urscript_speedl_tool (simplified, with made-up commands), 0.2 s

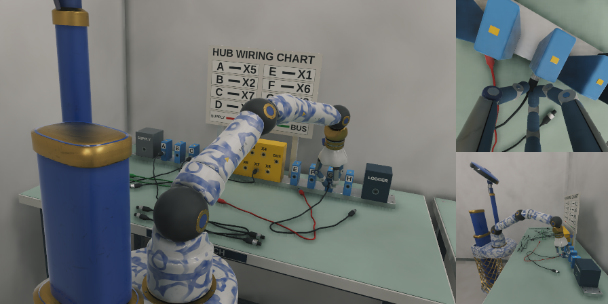R 375 480 1199, 10 97 22, 90 1 -44, 5, tips 0 -13 146, 5 9 144, -5 6 144. Base. Camera 545, 2 31 95, 100 -6 0

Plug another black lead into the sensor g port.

speedl(in_tool([0.000, 0.000, 0.000, 0.00, 0.00, 0.00]), a=5)
rq_move(224)
set_thumb([0.000, 0.000, 0.000])
set_index([0.000, 0.000, 0.000])
set_middle([0.000, 0.000, 0.000])
set_base([0.000, 0.000, 0.00])
